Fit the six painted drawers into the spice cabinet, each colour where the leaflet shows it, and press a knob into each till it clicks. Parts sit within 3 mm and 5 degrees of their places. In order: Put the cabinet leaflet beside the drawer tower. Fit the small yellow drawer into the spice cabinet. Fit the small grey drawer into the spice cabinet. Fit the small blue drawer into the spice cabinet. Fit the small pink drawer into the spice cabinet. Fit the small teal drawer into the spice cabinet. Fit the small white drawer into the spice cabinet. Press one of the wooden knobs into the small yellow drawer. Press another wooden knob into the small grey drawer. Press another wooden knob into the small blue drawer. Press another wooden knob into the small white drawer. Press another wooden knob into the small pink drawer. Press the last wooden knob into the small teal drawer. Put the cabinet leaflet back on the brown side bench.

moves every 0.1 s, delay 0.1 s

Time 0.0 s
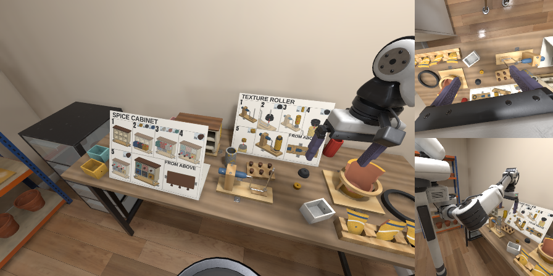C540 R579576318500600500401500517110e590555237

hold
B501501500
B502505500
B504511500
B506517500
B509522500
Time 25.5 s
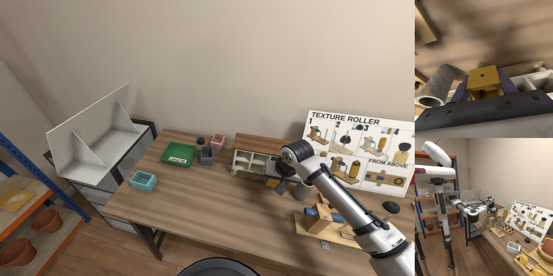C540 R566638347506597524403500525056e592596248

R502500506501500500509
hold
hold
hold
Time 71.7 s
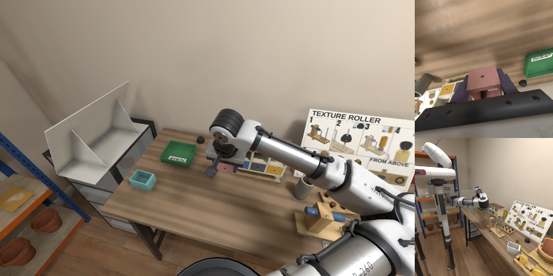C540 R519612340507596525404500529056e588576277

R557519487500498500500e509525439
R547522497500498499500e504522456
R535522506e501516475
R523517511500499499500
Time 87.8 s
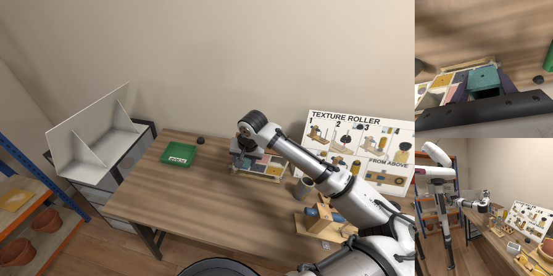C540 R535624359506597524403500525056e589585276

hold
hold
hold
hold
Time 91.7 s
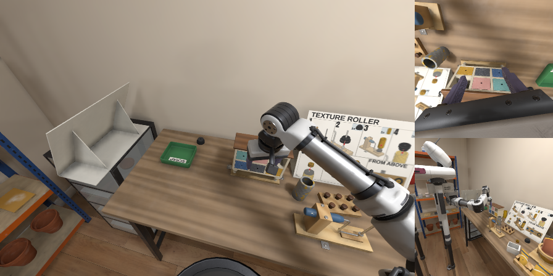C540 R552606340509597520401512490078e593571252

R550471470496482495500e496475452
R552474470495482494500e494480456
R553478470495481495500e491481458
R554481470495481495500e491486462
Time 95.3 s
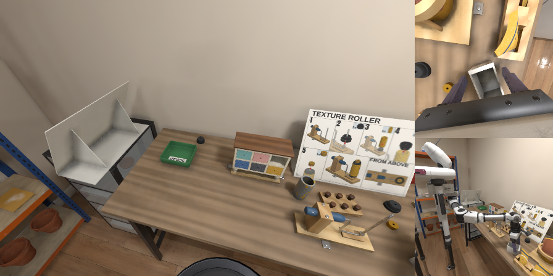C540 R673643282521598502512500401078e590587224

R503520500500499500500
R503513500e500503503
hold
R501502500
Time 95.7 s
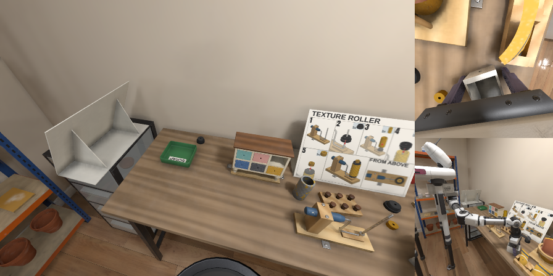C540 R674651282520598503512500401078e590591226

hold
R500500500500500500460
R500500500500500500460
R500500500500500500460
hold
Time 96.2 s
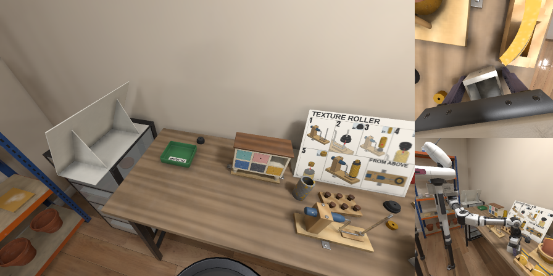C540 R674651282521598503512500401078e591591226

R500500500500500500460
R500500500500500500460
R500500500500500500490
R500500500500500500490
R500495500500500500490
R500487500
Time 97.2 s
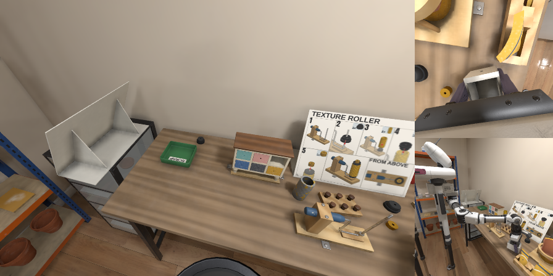C540 R674644283521598503512500401056e591588225

hold
hold
hold
R493497504
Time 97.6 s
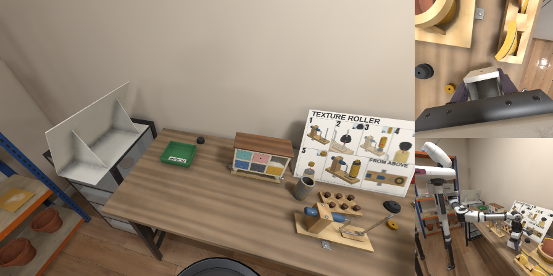C540 R674640283520598503512500401056e591586225

R487493510
R481482520e500488498
R478470530500501500500
R479458537501507501500
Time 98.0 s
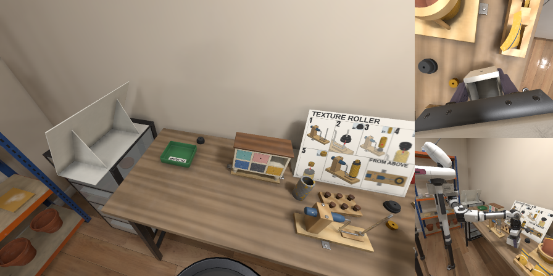C540 R669637287521598503512500401056e591584224

R480453539501513503500
R476451538501521504500
R469454536502526504500e503474526
R460461531502530504500e501478518
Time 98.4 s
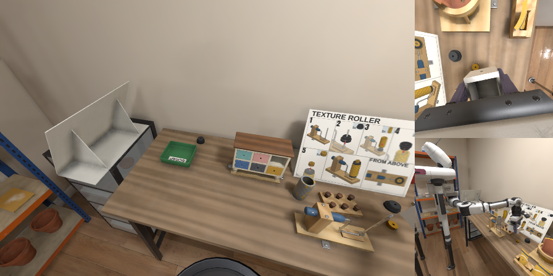C540 R658616304518598500490502401056e593572235

R452469527501532504500e500483513
R445479524500533503500e498481507
R441487522500532503500e496472503
R437494518500532503500e495472501
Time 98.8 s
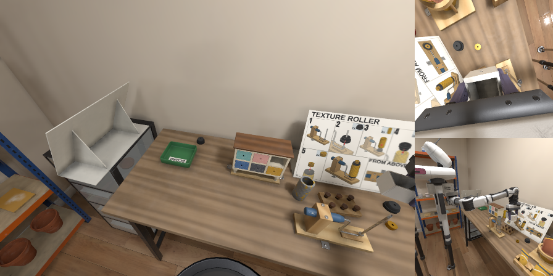C540 R638604315513599495447502415056e592564239

R436499515500531503500e497482502
R434506514499530503500e499492504
R434510514499529502500e497484506
R435514511498529502500e496483507
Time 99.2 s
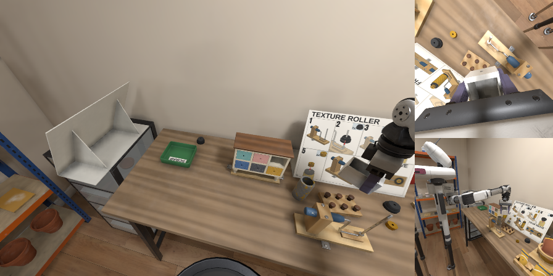C540 R615604321508599490419501441056e591559239

R436517508498529501500e497489509
R437520508498528501500e499497513
R438522510497528501500e500499518
R441525512497528501500
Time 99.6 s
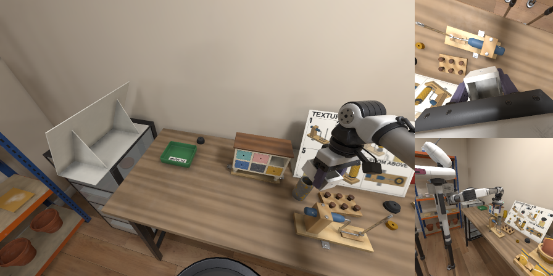C540 R589610325503599485402499478056e590553243

R446526514497527500500e503510527
R458524516497523499500
R470520517497519500500
R485512516498511500500
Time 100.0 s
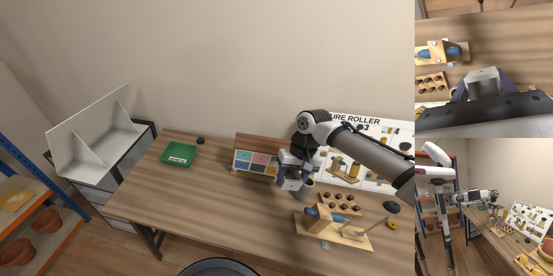C540 R565622331497598480402500518056e590557257

R496505514500504500500
R502502509
R502501506
hold
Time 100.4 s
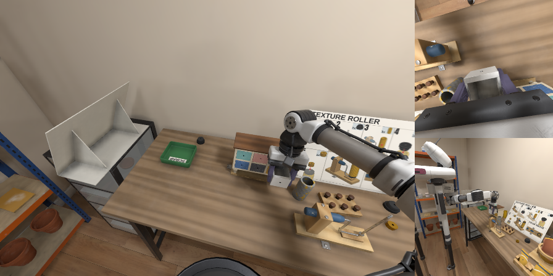C540 R563624336495598480403500525056e590558261

hold
hold
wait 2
R501499502
R502499504
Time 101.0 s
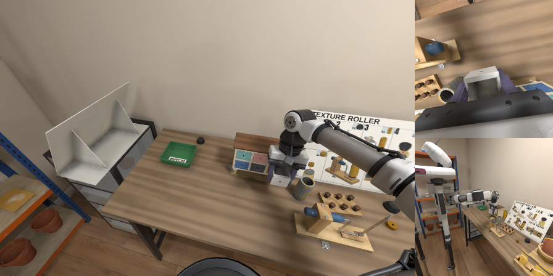C540 R564624336495598480403500525056e590558261

R502499506
R502500506
R501500506
R501500505
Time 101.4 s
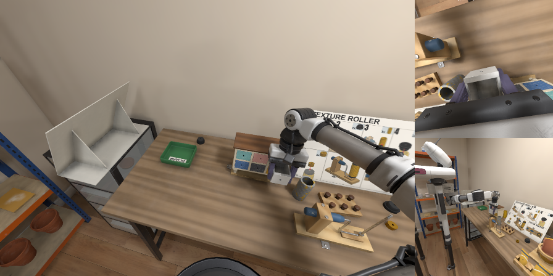C540 R564624339495598480403500525056e590559264

hold
hold
hold
R501500504
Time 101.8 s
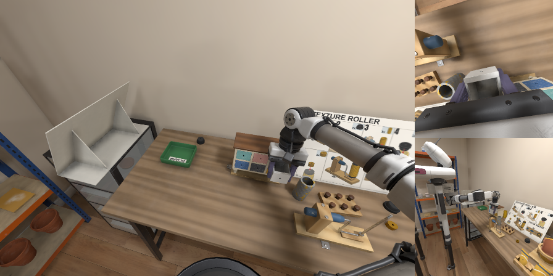C540 R565624340495598480403500525056e590559264

R502500509
R503500514
R504499517e496499515
R504499515
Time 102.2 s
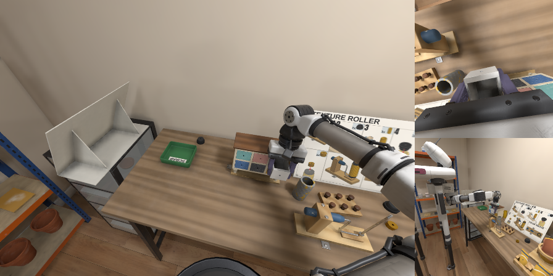C540 R565624344495598480403500525056e589560267

R503499511500500500514
R502500505500500500509
hold
R500500500
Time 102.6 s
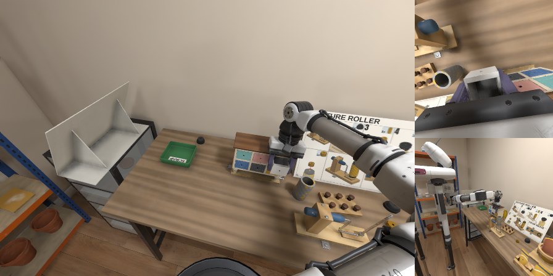C540 R567624348495598480403500525062e588560271

hold
hold
hold
hold
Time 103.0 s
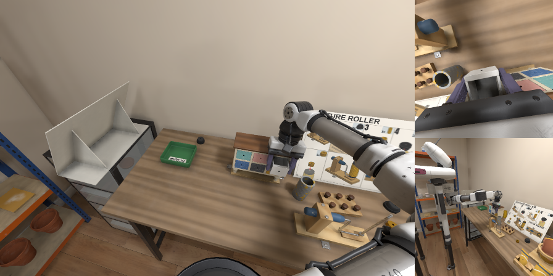C540 R567624348495598480403500525065e588560271

R499500500502500500500
R498501497512500497500
R498501493522500494500
R498500489528501493500e509499439
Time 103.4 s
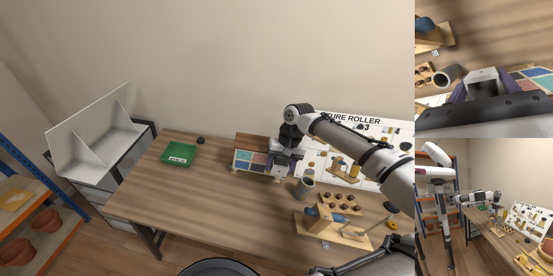C540 R566624347498599490403500525065e589559268

R498498488529500493500
R497498489529500493500
R497498490528500493473
R498499494518500496500
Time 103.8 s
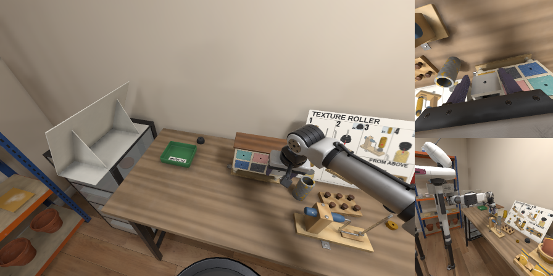C540 R565623342508595531403500525065e592561243

R499499498
hold
hold
hold
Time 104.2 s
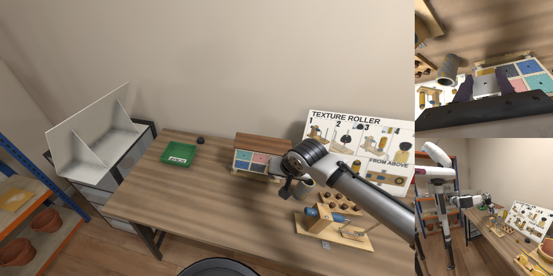C540 R565623341510591541403500525038e591564233

R501500501
R503500510e501497509
R504500520e503498518
R506500525e503500523
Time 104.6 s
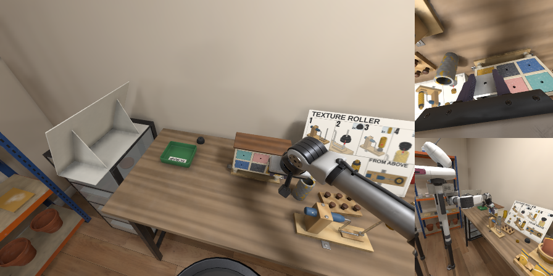C540 R566623344510591541403500525038e592564235

R506501524e502501522
R505500517
R503499511
R502499506
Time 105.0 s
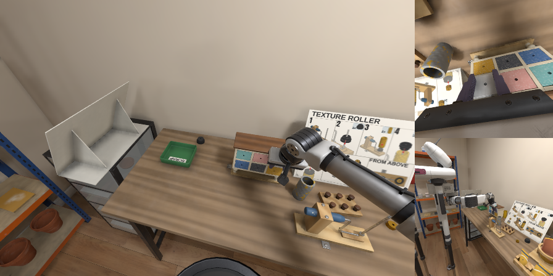C540 R568623352510591540403500525038e592564243

R501501503
hold
hold
hold
R499500498
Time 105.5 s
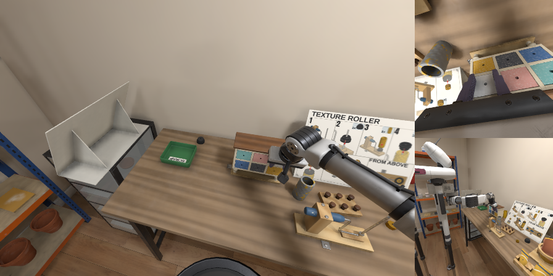C540 R568623353510591540403500525038e592564245

R498499493
R495497485
R494491479
R495474481e496485480
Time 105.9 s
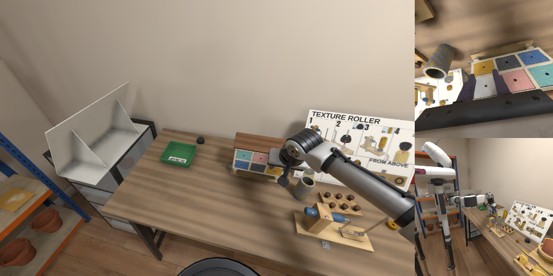C540 R566622349510591541403500525038e592564242

R498459488e494478486
R501455498e494478496
R502462505e496483503
R502477509
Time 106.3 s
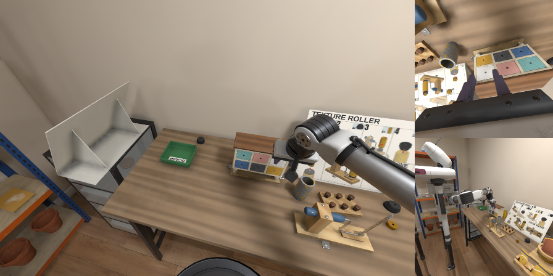C540 R566605346510591541403500525038e590555237

R502491509
hold
hold
R500500500
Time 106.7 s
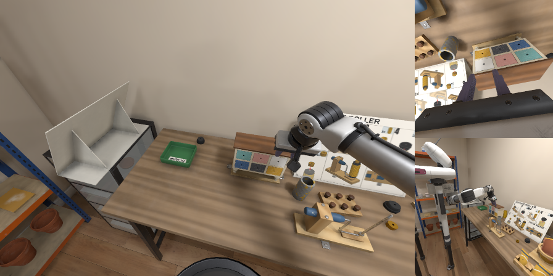C540 R567603348510591541403500525038e590555239

hold
B499499500
B494495500
B485487500
B474477500
B465469499
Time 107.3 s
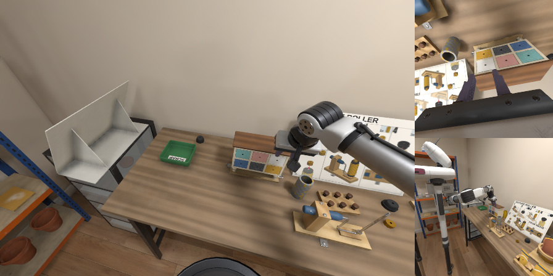C540 R567603348510591540403500525038e590555238

B459465499
B457463499
B459465500
B464469500
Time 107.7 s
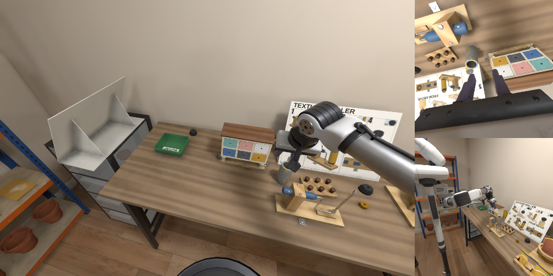C540 R567603348510591541403500525038e591555237

B472476500
B483485500
hold
hold
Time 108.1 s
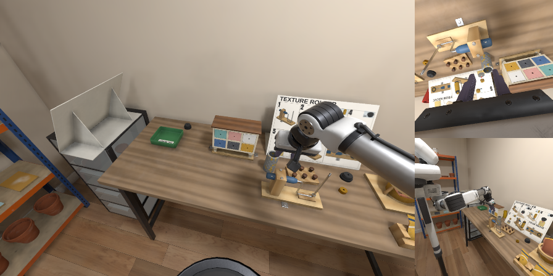C540 R567603348510591541403500525038e590555239

hold
hold
R501499499
hold
